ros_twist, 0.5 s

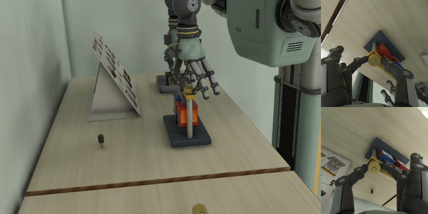R 384 -8 178, -1 0 -100, -37 93 1, 26, tips 0 -24 144, 23 87 141, 0 21 147, -23 78 145. L 428 158 178, -1 0 -100, 43 -90 0, 27, tips 0 23 144, 23 -78 145, 0 -21 147, -23 -80 145. Base. Camera 880 1139 517, -32 -88 -34, -93 36 -5

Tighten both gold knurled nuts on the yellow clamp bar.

right_twist: {linear: {x: -0.017, y: -0.016, z: 0.080}, angular: {x: 0.00, y: 0.00, z: 0.01}}
right_gripper: {position: 0.039}
right_thumb: {thumb_x: 0.000, thumb_y: -0.018, thumb_z: 0.002}
right_index: {index_x: 0.000, index_y: 0.014, index_z: -0.010}
right_middle: {middle_x: 0.000, middle_y: 0.018, middle_z: 0.002}
right_ring: {ring_x: 0.000, ring_y: 0.026, ring_z: -0.014}
left_twist: {linear: {x: -0.016, y: 0.009, z: 0.074}, angular: {x: 0.00, y: 0.00, z: 0.00}}
left_gripper: {position: 0.038}
left_thumb: {thumb_x: 0.000, thumb_y: 0.018, thumb_z: 0.002}
left_index: {index_x: 0.000, index_y: -0.026, index_z: -0.015}
left_middle: {middle_x: 0.000, middle_y: -0.016, middle_z: 0.003}
left_ring: {ring_x: 0.000, ring_y: -0.023, ring_z: -0.015}
cmd_vel: {linear: {x: 0.000, y: 0.000}, angular: {z: 0.000}}
